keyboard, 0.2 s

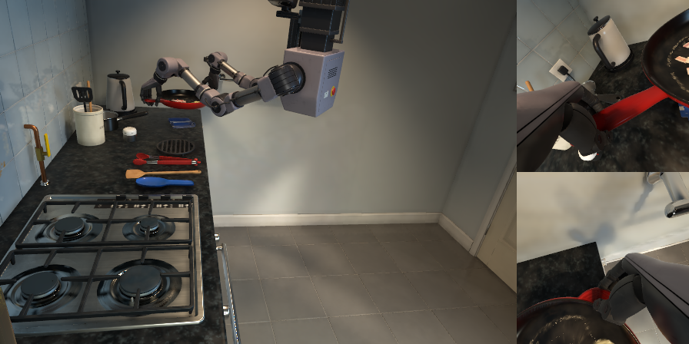R -286 543 2140, -62 66 -43, 31 71 63, 5, tips 16 36 123, 21 57 126, 5 54 126, -11 53 122, -28 49 109. L -467 530 1773, 3 100 -2, 90 -4 -44, 10, tips 15 -31 123, 22 -61 124, 5 -53 125, -11 -54 121, -31 -62 108. Base. Camera 695, 4 43 90, 100 -10 0

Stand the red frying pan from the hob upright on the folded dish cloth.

R> a3 f23 w1 x5 L> a4 f24 x10
